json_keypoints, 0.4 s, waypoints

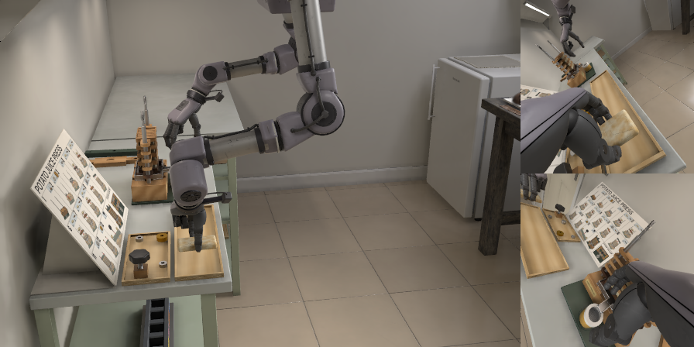R 283 -272 150, 0 0 -100, 86 50 0, 68, tips 15 5 125, 24 89 125, 5 88 125, -11 40 66, -27 38 59. L 267 236 80, 0 0 -100, -4 100 0, 43, tips 15 -18 124, 23 -75 125, 5 -75 125, -12 -42 57, -28 -39 52. Base. Camera 276 1504 757, -12 -92 -37, -99 14 -2
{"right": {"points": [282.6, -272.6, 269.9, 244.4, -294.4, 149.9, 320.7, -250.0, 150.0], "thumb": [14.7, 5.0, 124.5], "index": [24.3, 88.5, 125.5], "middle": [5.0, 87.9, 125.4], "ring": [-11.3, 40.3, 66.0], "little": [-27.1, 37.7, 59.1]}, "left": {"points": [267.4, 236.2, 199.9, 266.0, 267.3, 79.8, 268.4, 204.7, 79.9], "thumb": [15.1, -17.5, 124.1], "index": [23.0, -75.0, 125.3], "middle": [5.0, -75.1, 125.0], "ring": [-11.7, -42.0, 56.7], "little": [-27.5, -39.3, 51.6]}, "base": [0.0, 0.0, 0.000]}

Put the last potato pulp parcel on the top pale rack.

{"right": {"points": [282.6, -273.1, 270.7, 244.7, -294.8, 150.7, 320.6, -250.7, 150.8], "thumb": [14.7, 5.7, 124.6], "index": [24.2, 88.7, 125.5], "middle": [5.0, 88.6, 125.3], "ring": [-11.5, 40.3, 66.1], "little": [-27.5, 38.1, 58.9]}, "left": {"points": [267.9, 236.3, 199.2, 266.5, 259.9, 79.1, 267.8, 212.0, 79.2], "thumb": [16.9, -38.5, 119.2], "index": [22.0, -63.3, 123.3], "middle": [5.0, -64.8, 122.1], "ring": [-11.7, -42.9, 55.8], "little": [-27.5, -40.2, 50.7]}, "base": [-0.5, -4.3, 0.000]}
